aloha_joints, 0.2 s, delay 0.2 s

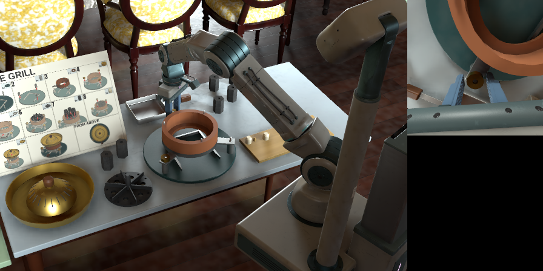R joints -21 48 -32 84 28 56 -34, 647 2 74, 0 0 -100, -26 97 0, 36. Torso joints 481. Base. Camera -508 1067 1259, 53 -56 -63, -71 -71 3
[-0.361, 0.831, -0.566, 1.473, 0.493, 0.986, -0.596, 0.33, 0.481, 0.000, 0.000, 0.000]

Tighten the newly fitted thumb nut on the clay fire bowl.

[-0.238, 0.790, -0.367, 1.472, 0.319, 0.945, -1.328, 0.33, 0.482, 0.000, 0.000, 0.000]
